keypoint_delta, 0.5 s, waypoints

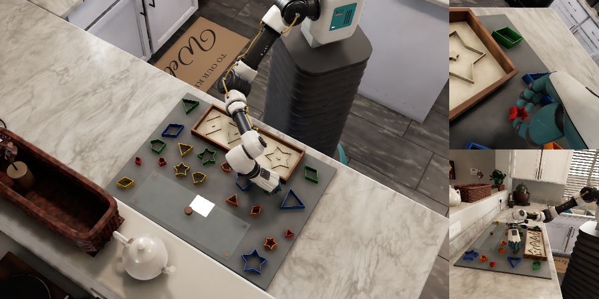R 160 1604 839, 0 100 0, 98 0 -19, 15, tips 16 34 123, 24 64 125, 6 63 124, -10 41 60, -21 40 55. Base. Camera 1642, 0 85 53, 100 -1 0

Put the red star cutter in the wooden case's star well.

R501477502513499496486499502t500506499i499497499m500496499r500501496l500501497 B500500500
